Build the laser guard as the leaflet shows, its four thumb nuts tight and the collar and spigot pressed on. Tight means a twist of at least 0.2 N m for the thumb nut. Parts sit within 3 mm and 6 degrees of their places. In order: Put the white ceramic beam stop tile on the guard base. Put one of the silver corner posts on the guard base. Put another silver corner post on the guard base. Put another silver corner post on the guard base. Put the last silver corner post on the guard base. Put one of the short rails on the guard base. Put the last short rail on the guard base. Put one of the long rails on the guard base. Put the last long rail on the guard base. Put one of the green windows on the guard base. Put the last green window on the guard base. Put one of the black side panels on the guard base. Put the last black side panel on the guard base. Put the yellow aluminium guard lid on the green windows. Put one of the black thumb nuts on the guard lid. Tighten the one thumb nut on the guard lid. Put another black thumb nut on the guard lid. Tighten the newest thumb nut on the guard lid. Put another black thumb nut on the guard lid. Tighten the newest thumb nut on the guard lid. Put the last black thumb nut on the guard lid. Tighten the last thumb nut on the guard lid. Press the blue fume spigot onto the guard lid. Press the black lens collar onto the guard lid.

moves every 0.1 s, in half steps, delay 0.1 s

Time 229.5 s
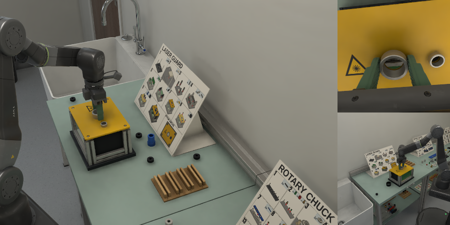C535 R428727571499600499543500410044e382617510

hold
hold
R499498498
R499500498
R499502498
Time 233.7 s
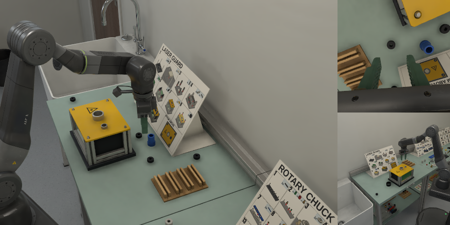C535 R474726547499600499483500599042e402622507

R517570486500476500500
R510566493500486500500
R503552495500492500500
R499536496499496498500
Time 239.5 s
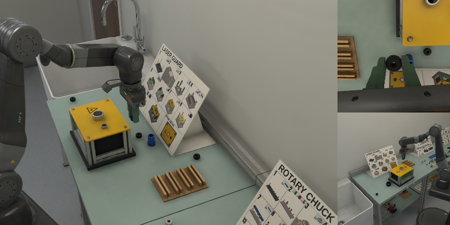C535 R464718551501600500451501587025e393618504

R469522514
R489524504
R497516499
hold
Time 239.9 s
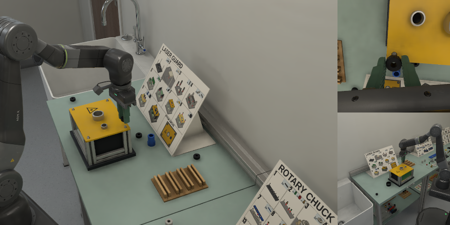C535 R454722556500600500442500581025e391618506

hold
R499506498
R499514498
R500516500
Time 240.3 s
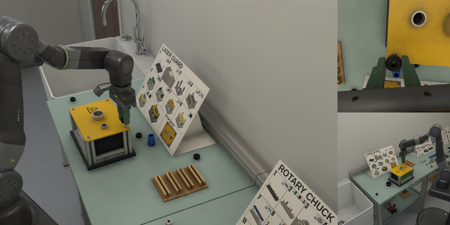C535 R454723556500600500442500581025e392618506

R498514501
R497508499
hold
hold
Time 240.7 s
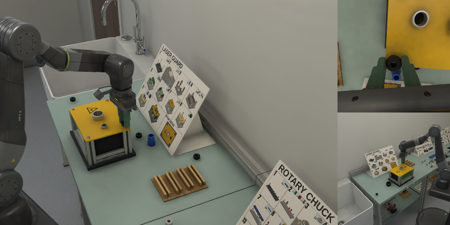C535 R454726556500600500442500581025e393619507

R499502498
hold
R499504498
hold
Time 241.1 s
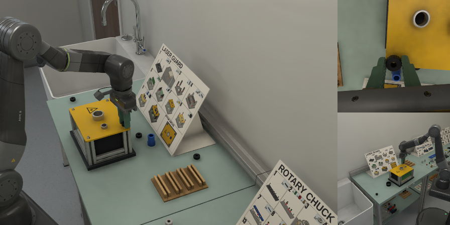C535 R454727556500600500442500581025e393619507

R499502498499498498500
R497502499
R497502499500500500500
hold
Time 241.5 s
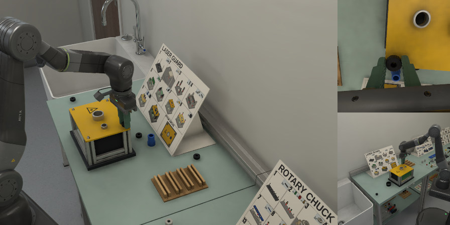C535 R454727556500600500441500581025e393619508

hold
R499502498500526500500
R499502498500554500500
R499502498500578500500
R499502496500594500500
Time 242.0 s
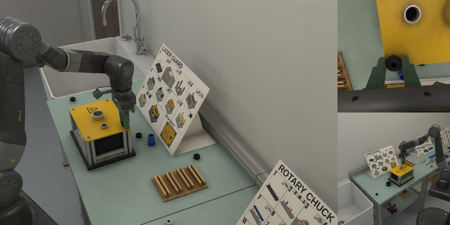C535 R454727556500600500458500591025e393619508

R499502496500602500500
R499502496500604500500
R499502496500604500500
R499502496500604500500
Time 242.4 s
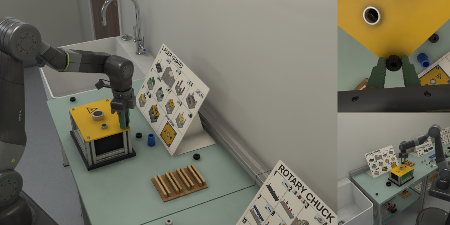C535 R455727556500600500538500593025e393619508

R499502496500604500500
R499502496500604500500
R499502496500602500500
R499502496500602500500
